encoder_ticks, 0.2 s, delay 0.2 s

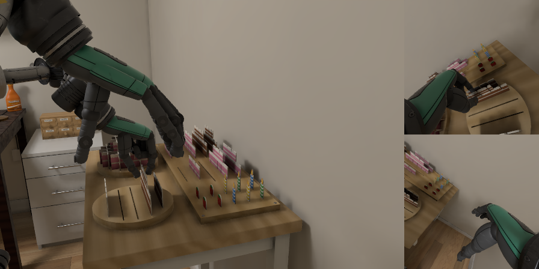R joints 67 64 -19 133 72 -107 49, 432 -244 214, 0 0 -100, 100 0 0, 96, tips 15 -12 123, 21 106 124, 4 106 125, -13 107 122, -28 104 102. L joints 105 36 -94 126 48 -90 98, 481 34 68, 11 -3 -99, -99 -12 -10, 3, tips 15 -34 124, 16 -59 125, 7 -44 68, -10 -40 60, -22 -41 53. Torso joints 181. Base. Camera 399 -671 355, 29 92 -28, 95 -30 -1
2810,2774,1828,3562,2865,829,2604,96,15,-12,123,21,106,124,4,106,125,-13,107,122,-28,104,102,3242,2458,979,3476,2595,1021,3164,3,15,-34,124,16,-59,125,7,-44,68,-10,-40,60,-22,-41,53,181,0,0,2048

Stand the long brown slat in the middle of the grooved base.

2809,2774,1829,3563,2865,829,2604,96,15,-12,123,21,106,124,4,106,125,-13,107,122,-28,104,102,3255,2459,999,3475,2618,1011,3152,4,15,-33,124,16,-60,125,7,-45,71,-10,-40,65,-21,-39,59,181,0,0,2048
